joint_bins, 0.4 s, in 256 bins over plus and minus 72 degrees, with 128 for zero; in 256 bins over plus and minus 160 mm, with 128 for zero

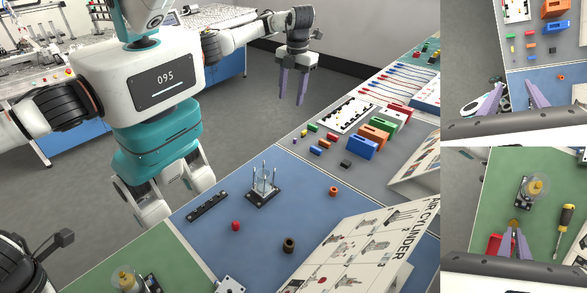R joints 122 94 -128 116 -94 86 -72, 334 -450 99, 0 0 -100, 100 9 0, 11. L joints 105 90 -84 128 -77 106 -55, 302 385 233, 0 0 -100, 100 -8 0, 62. Torso joints 332. Base. Camera 696 -318 684, -57 51 -65, 71 70 -7

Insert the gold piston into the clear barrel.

130 129 133 129 130 134 128 1 128 128 128 128 128 128 128 124 128 128 128 128
